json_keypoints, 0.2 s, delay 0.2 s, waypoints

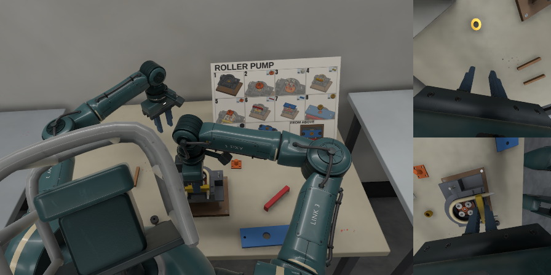R 361 22 123, 1 1 -100, -96 -27 -1, 12. L 586 208 111, 0 0 -100, -87 49 0, 32. Base. Camera -113 -195 814, 67 25 -70, 27 -96 -7
{"right": {"points": [360.3, 21.2, 242.9, 376.5, 26.1, 123.1, 345.9, 17.5, 122.8]}, "left": {"points": [585.9, 208.1, 230.9, 562.9, 220.4, 110.8, 608.8, 194.9, 110.9]}, "base": [0.0, 0.0, 0.000]}

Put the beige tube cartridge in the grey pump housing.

{"right": {"points": [361.2, 21.8, 234.9, 370.8, 24.5, 114.9, 351.6, 19.1, 114.9]}, "left": {"points": [585.2, 206.7, 231.1, 563.0, 219.7, 110.9, 608.7, 193.9, 111.2]}, "base": [0.0, -0.1, 0.000]}
